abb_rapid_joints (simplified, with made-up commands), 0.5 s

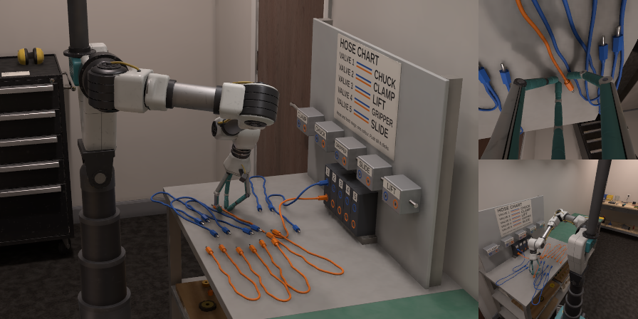R joints 88 27 -120 118 81 -49 -56, 410 33 13, -13 25 -96, -82 52 25, 14, tips 0 -6 199, 22 15 199, -6 4 199. Torso joints 457. Base. Camera -233 -2191 1025, 28 90 -34, 96 -29 1
MoveAbsJ [87.9,27.4,-119.9,117.6,80.6,-49.3,-56.5], v10, fine, tool0;
g_MoveTo 13.8;
Set_thumb [0.0,-6.1,199.2];
Set_index [22.3,14.7,198.9];
Set_middle [-5.9,4.0,199.3];
Set_torso [457.1];
Set_base [0.0,0.0,0.0];

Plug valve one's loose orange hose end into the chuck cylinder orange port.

MoveAbsJ [87.6,27.4,-120.0,117.6,79.9,-49.1,-56.1], v10, fine, tool0;
g_MoveTo 0.0;
Set_thumb [0.0,6.8,194.3];
Set_index [3.4,1.8,192.9];
Set_middle [0.1,0.0,195.8];
Set_base [-0.1,0.0,0.0];
